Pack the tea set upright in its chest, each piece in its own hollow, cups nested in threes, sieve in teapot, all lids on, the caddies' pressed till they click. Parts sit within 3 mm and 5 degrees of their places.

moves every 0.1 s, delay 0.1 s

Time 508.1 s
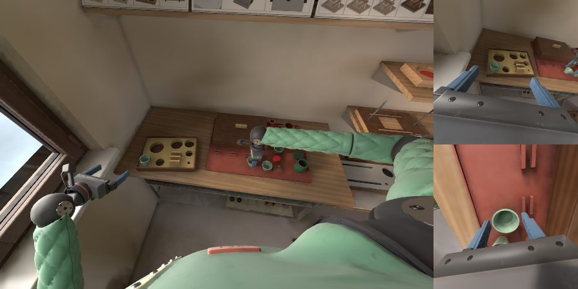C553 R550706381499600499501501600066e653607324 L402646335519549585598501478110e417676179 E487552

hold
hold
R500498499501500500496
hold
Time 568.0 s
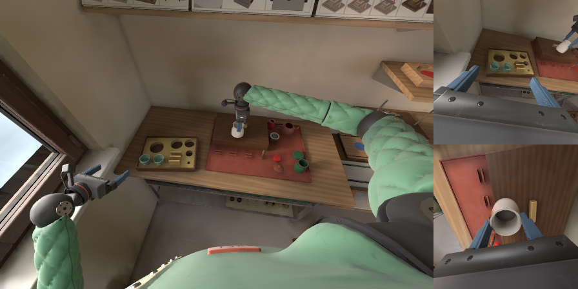C553 R526672415499600500501500600061e629604348 L402645334519549585598501478110e417675178 E487552

R450498498
R451499497
R450498497
R451498496
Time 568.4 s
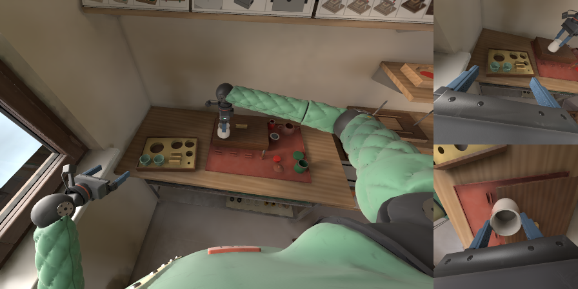C553 R508673415499600499501501600061e617608354 L403646334519549585598501478110e418676178 E487552

R451499496e457507516
R451499497
R452499498
R451497498
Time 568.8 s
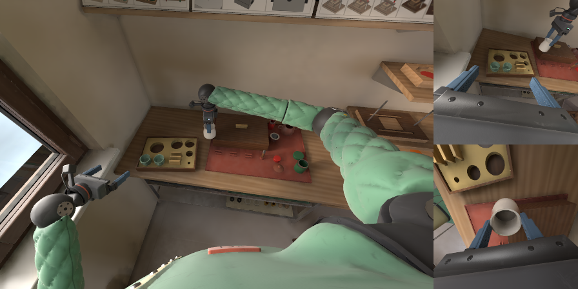C553 R489673414500600500501500600061e602610360 L403646334519549585598501478110e418676178 E487552

R452497497
R453497497
R451498497
R451499499e450500509
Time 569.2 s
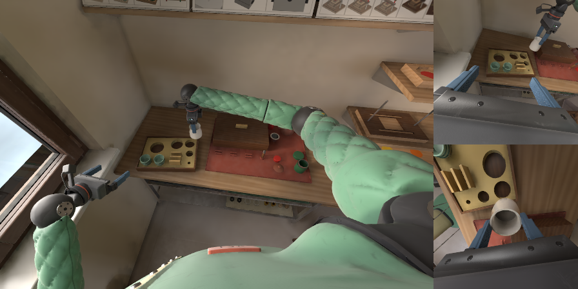C553 R469673414500600499501501600061e584613364 L403646334519549585598501478110e419676178 E487552

R451500499
R454502498
R459508496
R472519497
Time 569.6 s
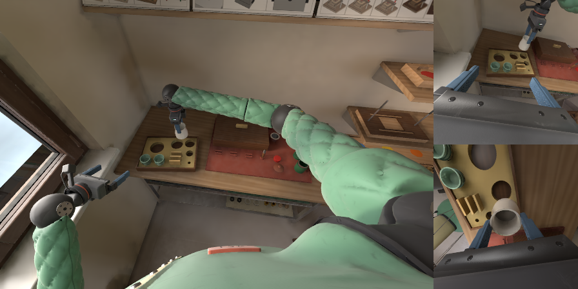C553 R449673413500600499501501600061e565613366 L403646334519549585598501478110e419676178 E487552

R485529498
R496531499
R499524499
R502515499
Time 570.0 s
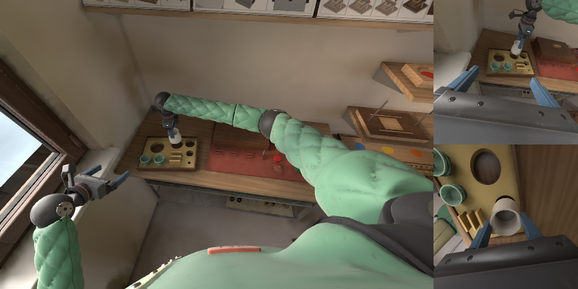C553 R441684413500600499501501600061e556617364 L403646334519549585598501478110e419676178 E487552

R502510499
hold
hold
hold
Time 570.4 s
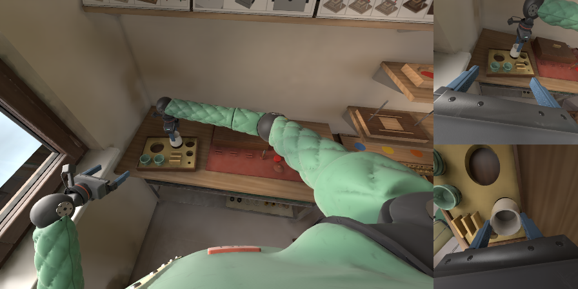C553 R440690413500600500501500600061e555619363 L403646334519549585598501478110e419676178 E487552

hold
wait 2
R502498499
R503498499
hold
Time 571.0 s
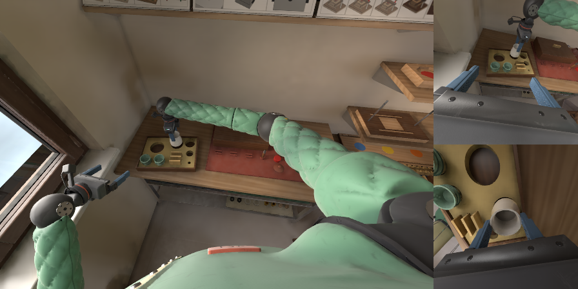C553 R441689413500600500501500600061e556619363 L403646334519549585598501478110e419676178 E487552

hold
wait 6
R501501498
R501504498
R501505497
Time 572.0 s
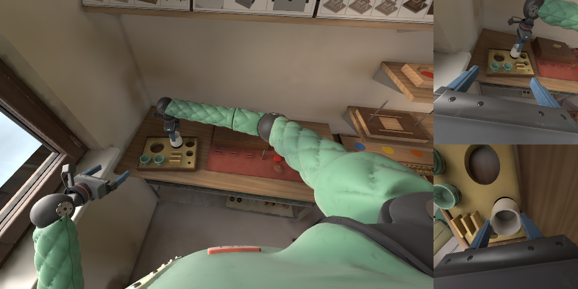C553 R441690413500600500501500600061e556619363 L403646334519549585598501478110e419676178 E487552

R501504498
R501502498
R501500499
hold
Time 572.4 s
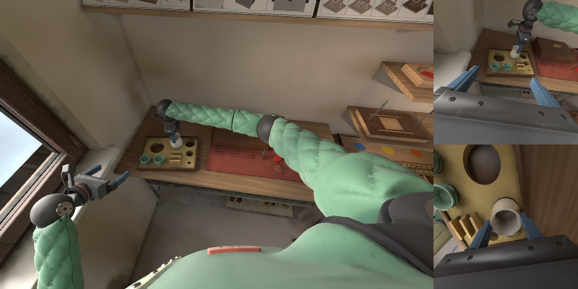C553 R441692412500600500501500600061e555621362 L403646334519549585598501478110e419676178 E487552

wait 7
R501498500
hold
hold
hold
R501500499
hold
R501501499
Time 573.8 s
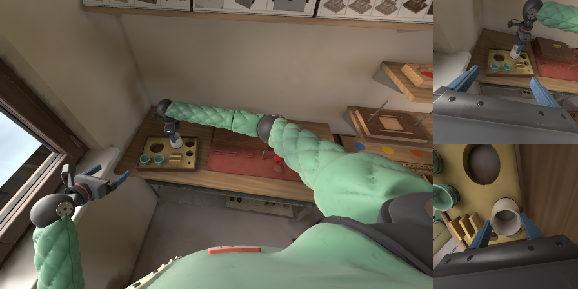C553 R441693412500600500501500600061e555621362 L403646334519549585598501478110e419676178 E487552

R501501499e494498501
R501502499
R501502500
R501503499
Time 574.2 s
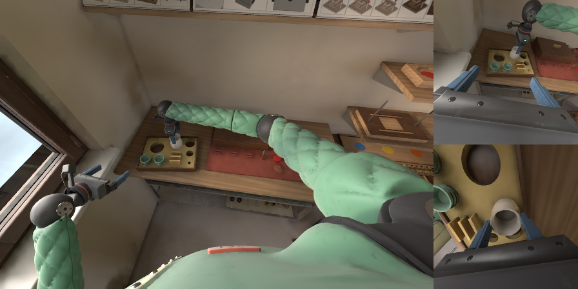C553 R441694412500600500501500600061e555620362 L403646334519549585598501478110e419676178 E487552

R501503498
R502503498
R502503499
R502503499
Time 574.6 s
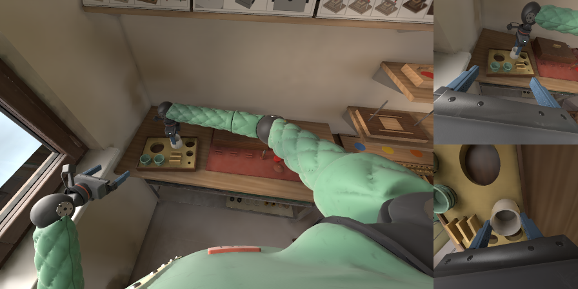C553 R441696412500600500501500600061e555621361 L403646334519549585598501478110e419676178 E487552

R501502499
R501501499
R501500499
R501500499
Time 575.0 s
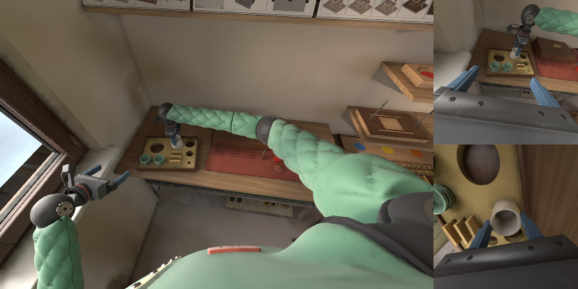C553 R441698412500600500501500600061e554622361 L403646334519549585598501478110e419676178 E487552

R501500499
R501500499
R501500499
hold
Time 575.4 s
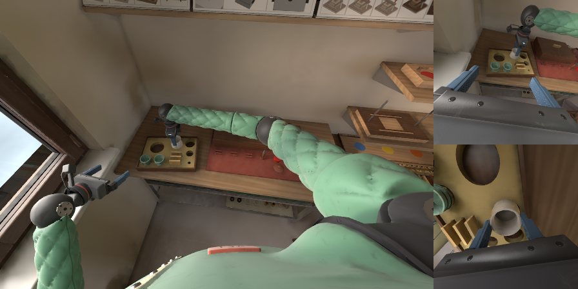C553 R441699412500600500501500600061e554622361 L403646334519549585598501478110e419676178 E487552

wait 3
R501499500
hold
R501498499
hold
hold
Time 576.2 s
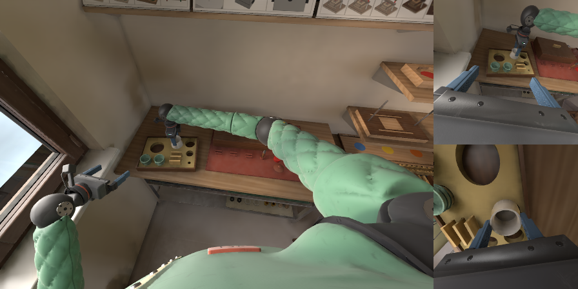C553 R441699412500600500501500600061e554622361 L403646334519549585598501478110e419676178 E487552

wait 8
R501498499500500500514
R501498499500500500508
hold
hold
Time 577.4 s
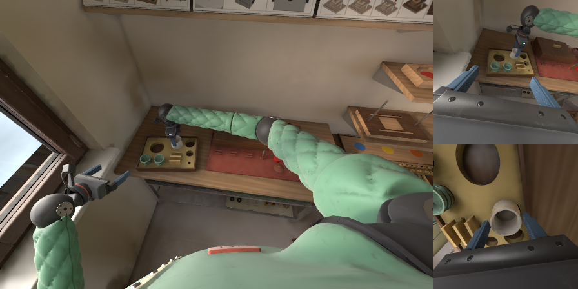C553 R441699412500600500501500600069e554622361 L403646334519549585598501478110e419676178 E487552

hold
R501499500
hold
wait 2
R501495499
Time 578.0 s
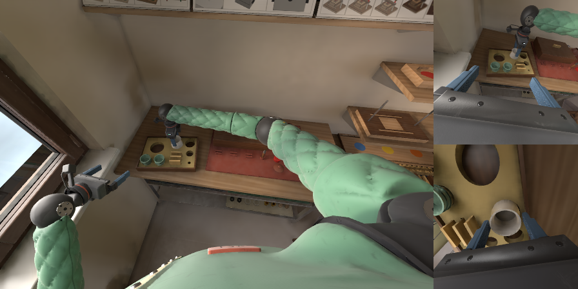C553 R441699412500600500501500600069e554622361 L403646334519549585598501478110e419676178 E487552

R501490499
R501482499
R502474499
R508466500
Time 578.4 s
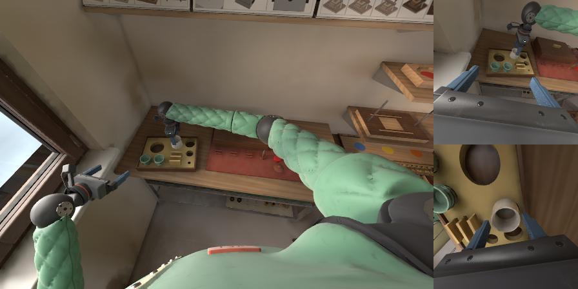C553 R441694412500600500501500600069e555621362 L403646334519549585598501478110e419676178 E487552

R517463502
R533470505
R547482507
R556492509e545494500
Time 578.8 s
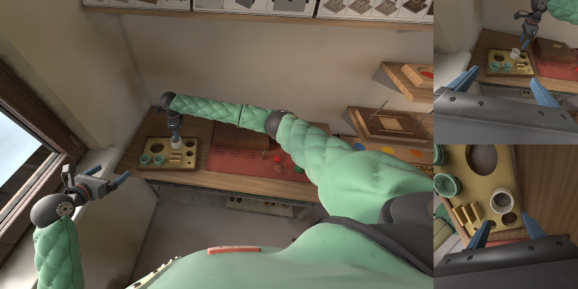C553 R450682414500600500501500600069e563617364 L403646334519549585598501478110e419676178 E487552

R555497509500501500500
R554499509
R553500508500501500524
R554499508500501500500
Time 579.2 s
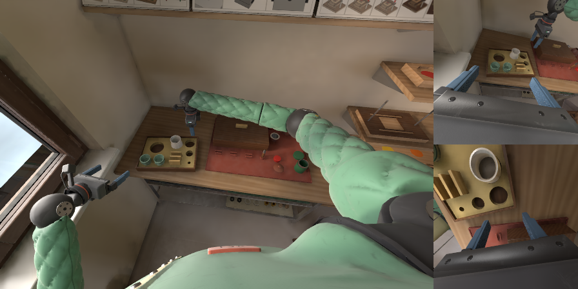C553 R471681417499600500502500600069e582615363 L403646334519549585598501478110e418676178 E487552

R552499507e538493493
R552498507500502500500
R554498509
R554498509499502500500
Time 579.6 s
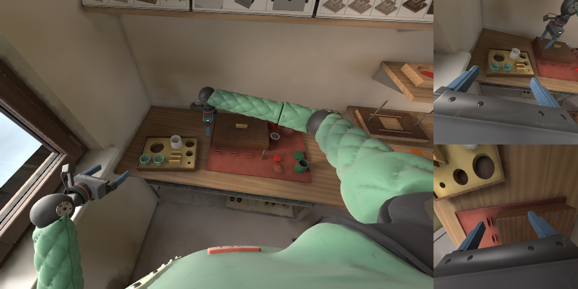C553 R493681421499600501504499600093e600612359 L403646334519549585598501478110e418676178 E487552

R554499509
R553499509500501500500
R553498508500501500500e531489489
R553497507
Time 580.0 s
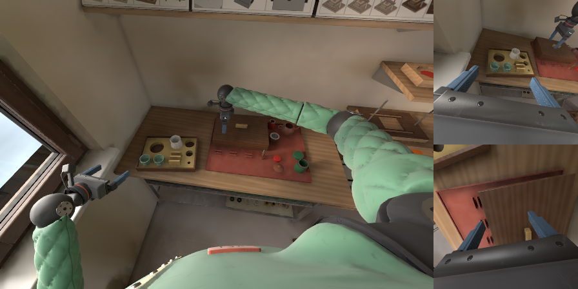C553 R515681425499600500505500600093e615610353 L403645334519549585598501478110e418676178 E487552

R553498507500501499500
R551499507500502500500
R551499508500502500500
R552499508
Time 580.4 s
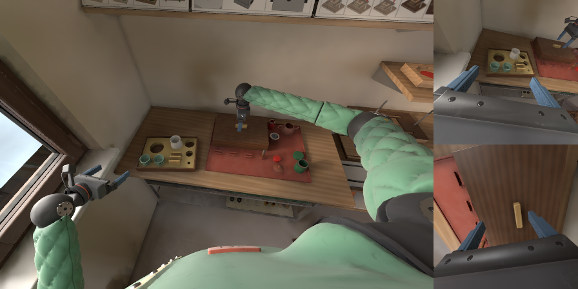C553 R537681428499600500508500600093e629605347 L403646334519549585598501478110e418676178 E487552

R553498508500501499500e523488488
R552497508500502500500
R552497508
R553499507
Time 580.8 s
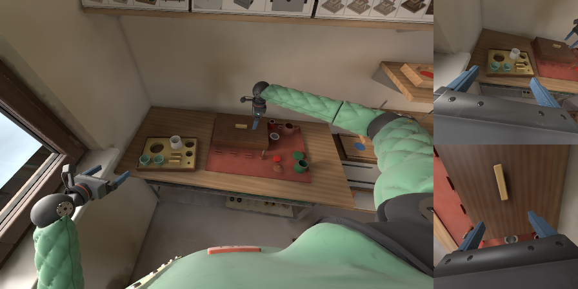C553 R561681432499600500510501600093e642599339 L402646334519549585598501478110e417676178 E487552

R553500507500501499500
R555500508501502499500
R554498508e516489490
R553498507500501500500
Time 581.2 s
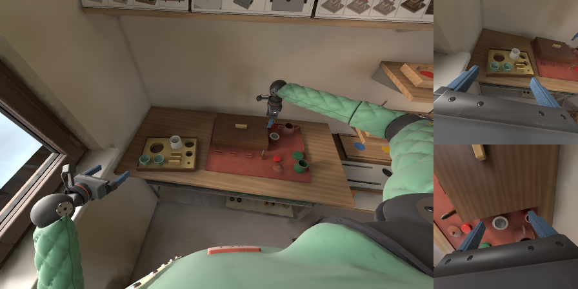C553 R580682435500600500511500599093e648597335 L402646334519549585598501478110e417676178 E487552

R553497507500501500500
R552498507500502500500
R551500507
R545507507
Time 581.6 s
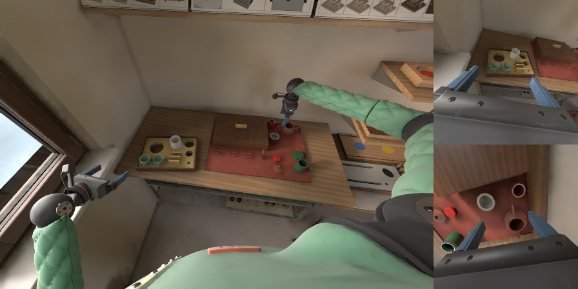C553 R605682439499600500513500599093e656591329 L402646334519549585598501478110e417676178 E487552

R536515506
R524521504
R512522502
R503517500e492507506
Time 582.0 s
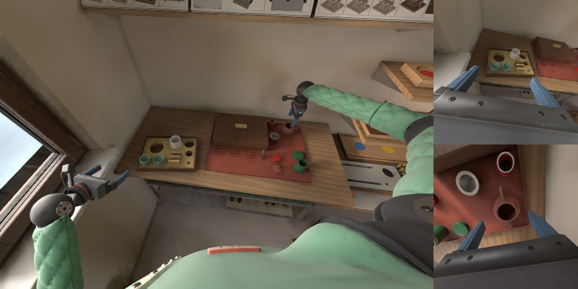C553 R616690441499600500513501599093e655594328 L402646334519549585598501478110e416676178 E487552

R501511499
R499503499
hold
hold
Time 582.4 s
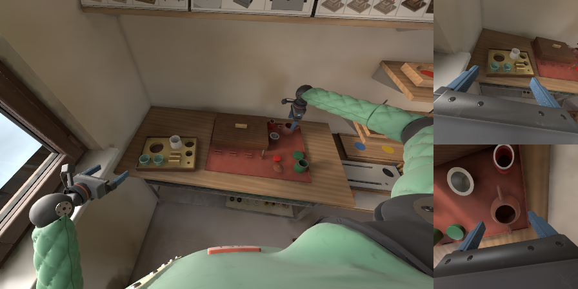C553 R616693441499600500513500599093e655594329 L402645334519549585598501478110e417676178 E487552

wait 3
R498497499
hold
R498497499
hold
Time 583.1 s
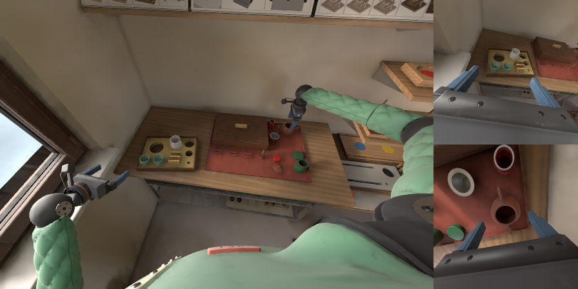C553 R616693441499600500513500599093e655594329 L402645334519549585598501478110e417676178 E487552

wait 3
R499498498
hold
hold
R499500499
R498503499
R498509499
R499514500
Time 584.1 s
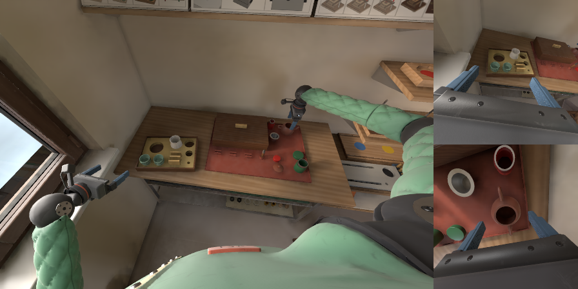C553 R615694441499600500513500599093e654595329 L402645334519549585598501478110e417676178 E487552

R499519500
R499521500
R499519499
R499514499
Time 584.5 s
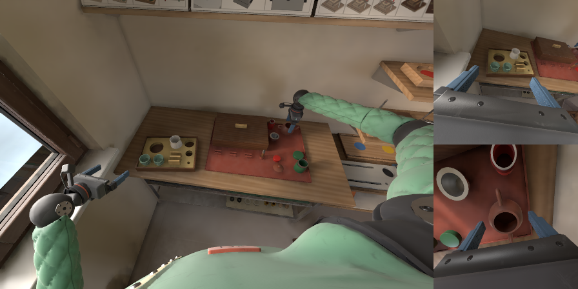C553 R615702442499600500513501599093e651599330 L402645334519549585598501478110e417676178 E487552

R499510498
R499506498
R499502498
hold
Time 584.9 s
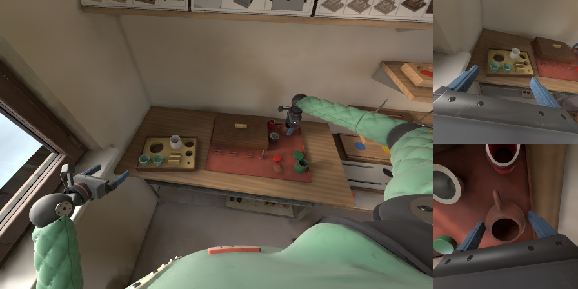C553 R615707442499600500513500599093e650601331 L402645334519549585598501478110e417676178 E487552

hold
hold
R499498499500500500492
hold
hold
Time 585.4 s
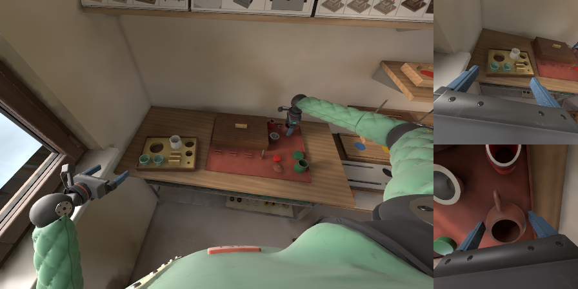C553 R615707442499600500513500599085e649601331 L402645334519549585598501478110e417676178 E487552

R500497499500500500492
hold
R499497499501500500492
hold
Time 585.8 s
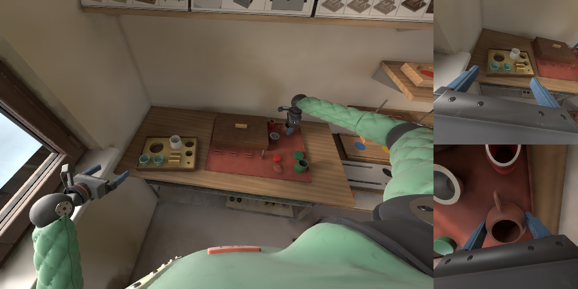C553 R615707442499600500513500599080e650601331 L402645334519549585598501478110e417676178 E487552

hold
hold
hold
R499494499
R499490499
